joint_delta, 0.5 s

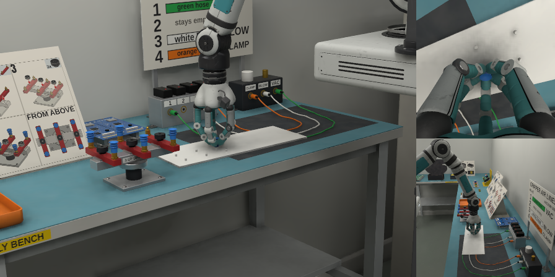R joints -18 47 108 0 25 10, 526 153 906, 0 0 -100, 99 13 0, 9, tips 0 -12 145, 13 -4 146, 8 11 145, -7 10 146, -13 -4 146. Torso joints 833. Camera -722 1301 1399, 71 -64 -28, -67 -74 -3

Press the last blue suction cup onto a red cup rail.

R500491503500506500491t500512492i481507487m488484487r511485488l519506487
